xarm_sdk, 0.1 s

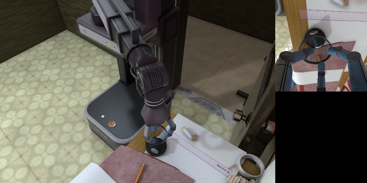R 331 552 112, 6 12 -99, 45 88 14, 37, tips 0 -27 146, 23 13 146, -23 14 146. Camera 637 804 758, -46 -50 -73, -68 73 -7
arm.set_servo_cartesian([330.7, 552.3, 112.4, 172.1, -0.2, 153.3])
arm.set_gripper_position(222)
arm.move_thumb(0.0, -26.6, 146.3)
arm.move_index(22.8, 13.4, 146.4)
arm.move_middle(-22.7, 13.8, 146.2)

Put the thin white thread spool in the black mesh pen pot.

arm.set_servo_cartesian([330.7, 552.5, 112.9, 171.6, -0.3, 153.3])
arm.set_gripper_position(221)
arm.move_thumb(0.0, -25.9, 146.2)
arm.move_index(23.2, 13.8, 146.3)
arm.move_middle(-22.9, 14.0, 146.2)
